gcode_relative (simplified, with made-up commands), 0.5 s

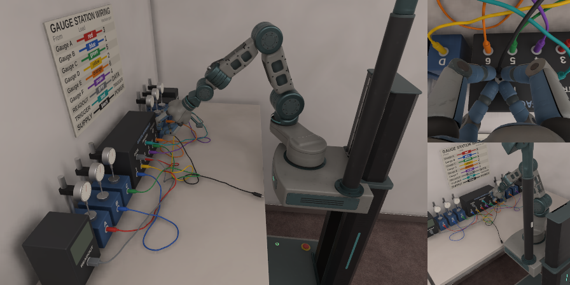R 641 -93 978, 72 -1 -70, 50 70 51, 12, tips 0 -19 155, 18 0 155, 0 12 152, -13 0 153. Base. Camera 287 956 1566, 11 -85 -52, -99 -13 0

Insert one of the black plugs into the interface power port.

G91 G1 X7.2 Y3.2 Z2.0 A-0.1 B0.0 C2.2 S0.0
M100 (thumb) 0.0 1.8 0.5
M100 (index) -1.6 0.0 0.8
M100 (middle) 0.0 -2.4 0.1
M100 (ring) 2.3 0.0 0.2
